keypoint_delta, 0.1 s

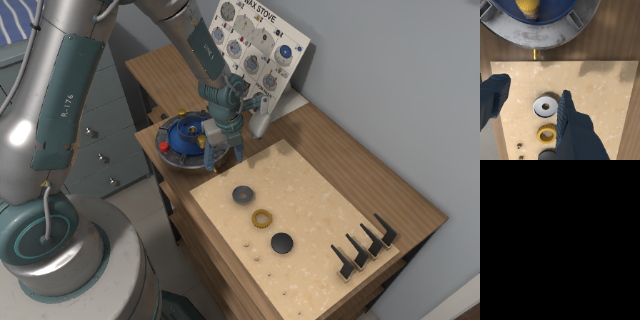R -13 778 627, 12 99 4, 94 -13 31, 66. Camera 893, 0 78 62, 100 1 0

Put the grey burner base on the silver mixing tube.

R528522470502501499501500499
